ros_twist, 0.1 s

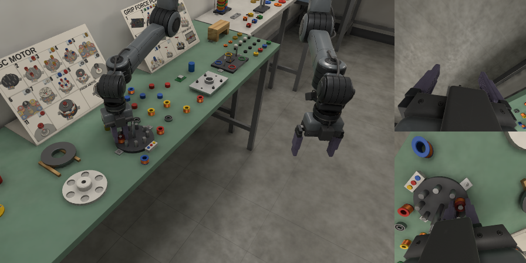R 402 -432 32, 0 0 -100, 45 -89 0, 25. L 570 168 145, 0 0 -100, 0 -100 0, 94. Base. Camera 1244 -184 788, -76 2 -65, 0 100 3

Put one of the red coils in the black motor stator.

right_twist: {linear: {x: -0.001, y: 0.001, z: 0.020}, angular: {x: 0.00, y: 0.00, z: 0.00}}
right_gripper: {position: 0.015}
left_twist: {linear: {x: 0.000, y: 0.000, z: 0.000}, angular: {x: 0.00, y: 0.00, z: 0.00}}
left_gripper: {position: 0.094}
cmd_vel: {linear: {x: 0.000, y: 0.000}, angular: {z: 0.00}}
